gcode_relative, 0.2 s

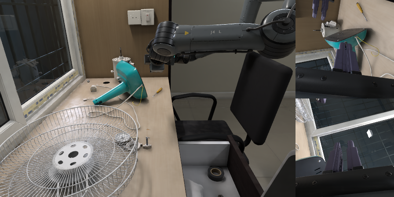R 545 -95 252, 70 67 25, -18 -17 97, 15. L 560 70 237, 16 -87 -46, -4 46 -88, 2. Base. Camera 540 937 461, 5 -92 -40, -100 -4 -3

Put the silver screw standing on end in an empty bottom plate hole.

T2 G91 G1 X2.2 Y-42.0 Z20.0 A-10.1 B-6.6 C-2.5 S0.0
